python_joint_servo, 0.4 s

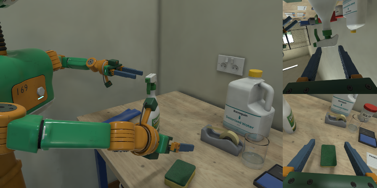R joints 86 22 -103 52 -30 32 -71, 563 6 139, 44 74 -51, 88 -46 8, 80. L joints 107 125 -114 136 118 -7 -43, 390 284 258, 95 -29 -9, 30 96 1, 45. Torso joints 866. Camera 572 -469 462, -20 92 -35, 98 21 -2
right.servo_j([1.493, 0.379, -1.796, 0.901, -0.526, 0.560, -1.243])
right.gripper.move(0.080)
left.servo_j([1.862, 2.182, -1.982, 2.367, 2.066, -0.120, -0.749])
left.gripper.move(0.045)
torso.move(0.866)

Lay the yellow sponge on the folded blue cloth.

right.servo_j([1.506, 0.379, -1.814, 0.904, -0.506, 0.559, -1.247])
left.servo_j([1.849, 2.177, -1.965, 2.366, 2.077, -0.118, -0.748])
torso.move(0.846)
